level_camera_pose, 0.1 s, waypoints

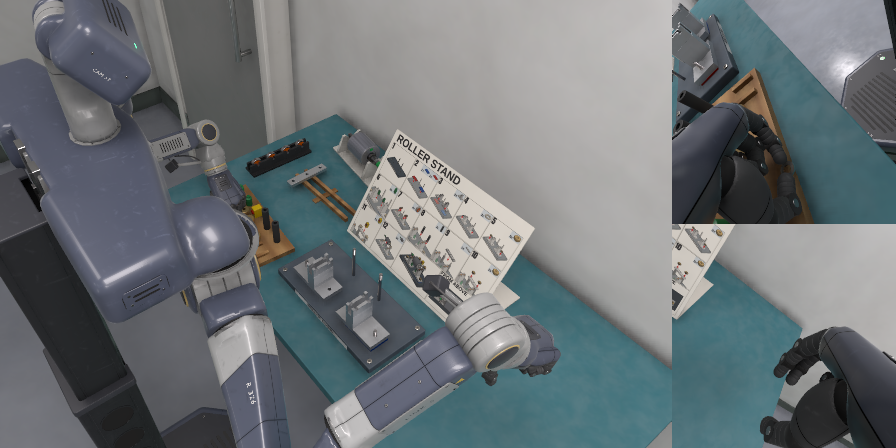R 246 764 457, 0 100 0, 80 1 60, 41, tips 15 19 124, 23 74 126, 6 75 125, -10 40 66, -22 39 60. L -289 1121 1109, 0 100 0, -54 0 84, 3, tips 18 -34 106, 19 -59 108, 6 -44 66, -9 -40 59, -21 -39 54. Base. Camera 1130, 0 71 70, 100 0 0
R561691364500600500580501560041t500500500i500500500m500500500r500500500l500500500 L428780527500600500446500584003t500500500i500500500m500500500r500500500l500500500 B500500500

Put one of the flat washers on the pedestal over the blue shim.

R561691364500600499580501560040t500500501i500501500 L428777527500600500446500584001t500497498i501504499m500499497r499497498l500498499
